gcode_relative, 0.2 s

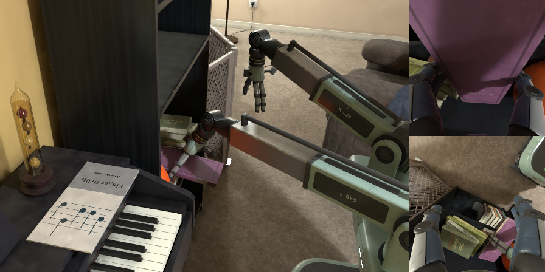R 511 -500 232, 0 0 -100, -50 87 0, 126, tips 0 -75 146, 12 74 147, -12 74 147. L 733 -237 75, 49 -13 -86, 16 99 -7, 123, tips 0 77 144, 12 -66 147, -12 -61 147. Camera 431 952 954, 15 -84 -53, -98 -20 4

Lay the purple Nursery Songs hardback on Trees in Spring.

T2 G91 G1 X5.1 Y0.7 Z-1.1 A0.0 B0.0 C0.0 S108.1
